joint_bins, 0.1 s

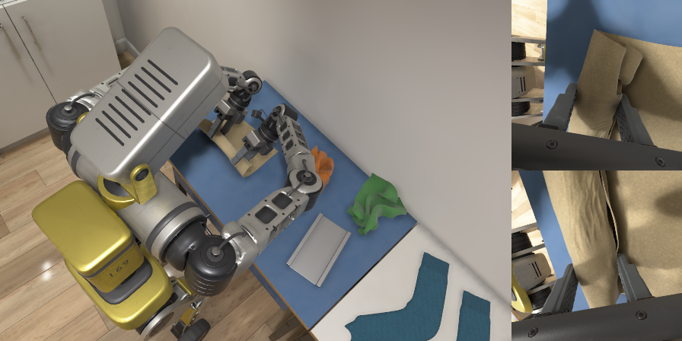R joints 78 5 -96 54 -59 92 -33, 411 19 832, -60 23 -77, 77 -11 -63, 47. L joints 80 18 -100 55 -67 108 122, 426 145 832, -65 5 -75, 75 -10 -66, 46. Torso joints 371. Base. Camera -84 -361 1789, 45 28 -85, 67 -73 11

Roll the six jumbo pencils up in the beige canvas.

125 125 129 119 133 135 125 102 130 124 118 122 137 130 125 103 128 128 128 128
